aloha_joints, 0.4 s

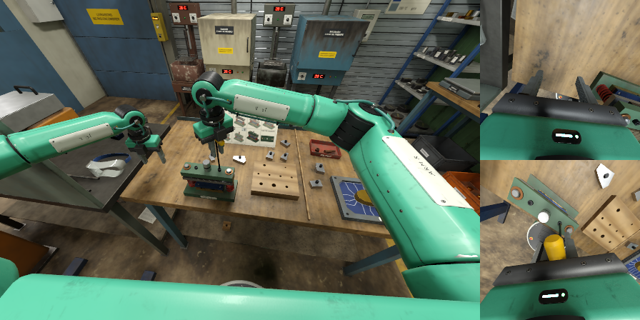R joints 91 4 -81 88 -89 99 -137, 533 104 237, -1 0 -100, 65 -76 -1, 19. L joints 88 62 -95 97 -92 83 -140, 593 397 115, 0 0 -100, 8 -100 0, 68. Torso joints 678. Base. Head 3 46. Camera 137 7 611, 69 3 -72, 5 -100 0
[1.533, 1.078, -1.653, 1.696, -1.606, 1.452, -2.440, 0.62, 1.595, 0.074, -1.420, 1.535, -1.550, 1.720, -2.386, 0.17, 0.678, 0.000, 0.000, 0.000, 0.051, 0.798]

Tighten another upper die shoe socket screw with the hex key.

[1.532, 1.078, -1.653, 1.695, -1.606, 1.452, -2.440, 0.62, 1.587, 0.074, -1.428, 1.538, -1.560, 1.712, -2.381, 0.10, 0.678, 0.000, 0.000, 0.000, 0.053, 0.798]
